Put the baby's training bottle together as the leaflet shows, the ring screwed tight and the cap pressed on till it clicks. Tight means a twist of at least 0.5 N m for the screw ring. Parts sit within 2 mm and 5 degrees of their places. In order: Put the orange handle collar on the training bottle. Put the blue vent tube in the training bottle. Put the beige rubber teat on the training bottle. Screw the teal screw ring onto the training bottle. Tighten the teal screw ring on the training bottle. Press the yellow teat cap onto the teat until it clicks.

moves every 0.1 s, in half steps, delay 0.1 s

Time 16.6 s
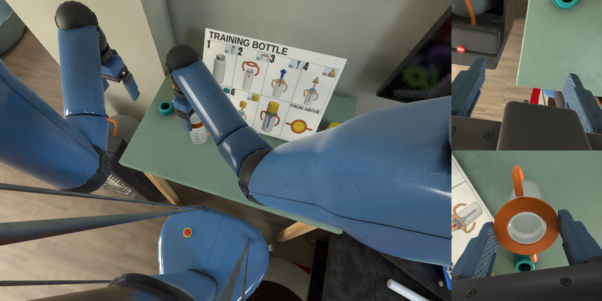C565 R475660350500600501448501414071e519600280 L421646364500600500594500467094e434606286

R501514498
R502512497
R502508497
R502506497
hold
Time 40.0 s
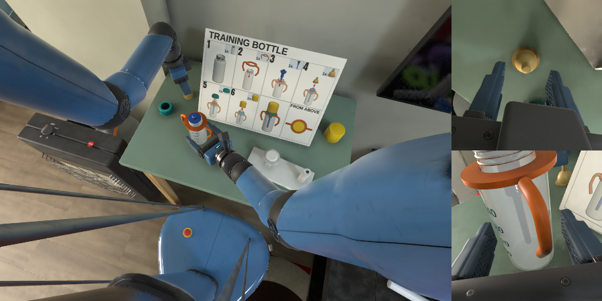C565 R475681352435521573575500566074e531605263 L462681397513599504532500405050e439601318

L504518498500508500500
R500502500 L502508497
hold
hold
R502502497
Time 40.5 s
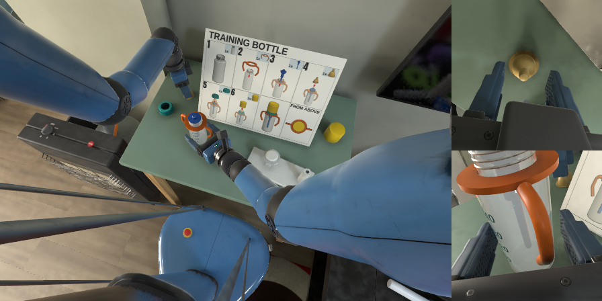C565 R474681353435521573575500566074e530605265 L462684397513599503527499404050e440600320

R502502497500500500494 L501500498500500500488
R499502497 L499502502
L498502503
R499502497500500500504
R502502497
L501500498
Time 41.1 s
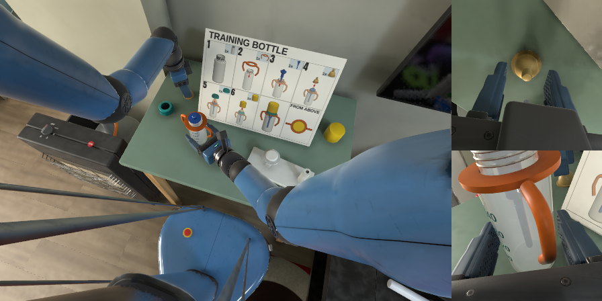C565 R473681353435521573575500566068e530605265 L462684398513599503527499404039e440600321

R501502498500500500494 L501500498502500501488
R501502498
L502500497500500500500
R501502498500500500504
hold
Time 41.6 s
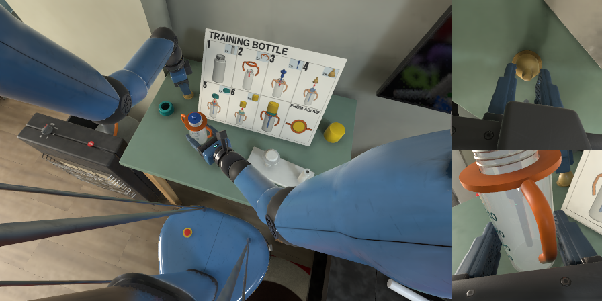C565 R474681352435521573575500566062e530605265 L462684398513599503527500404026e440600321

R501500498502500501496 L501500498500500500490
hold
hold
hold
R501502498500500500496 L502500497500500500495
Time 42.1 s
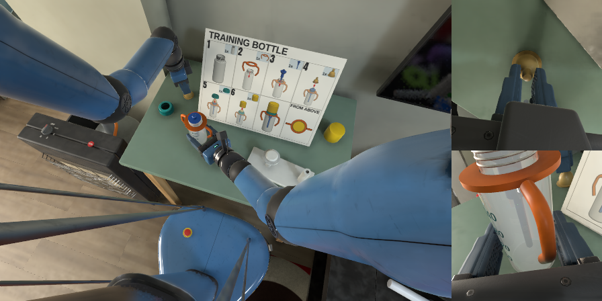C565 R473681352435521573575500566058e530605265 L462684398513599503527499404016e440600321

hold
R501502498500500500495
hold
R501502498500500500490 L501500498500500500495
hold
hold
